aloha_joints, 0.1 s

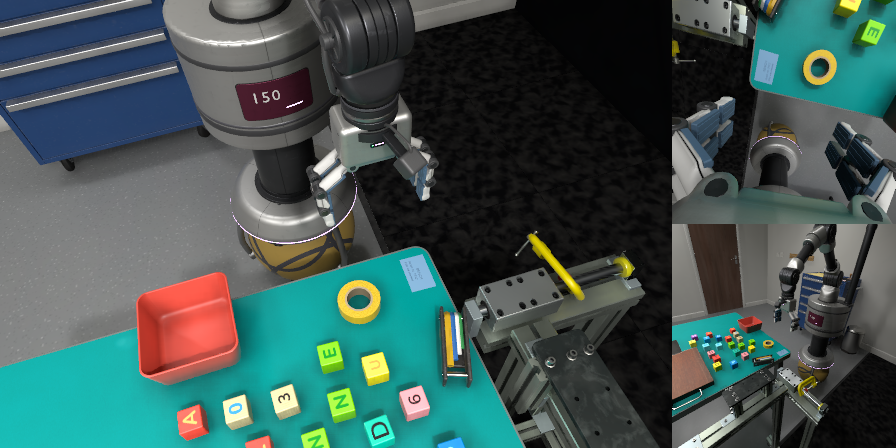R joints -8 41 91 0 48 8, 553 71 882, 0 0 -100, 0 -100 0, 120. Torso joints 6. Camera 976 -59 1405, -61 11 -79, 28 96 -8
[-0.135, 0.719, 1.589, 0.000, 0.834, 0.135, 1.00, 0.006]

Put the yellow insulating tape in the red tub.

[-0.106, 0.777, 1.500, 0.001, 0.866, 0.110, 0.73, 0.006]
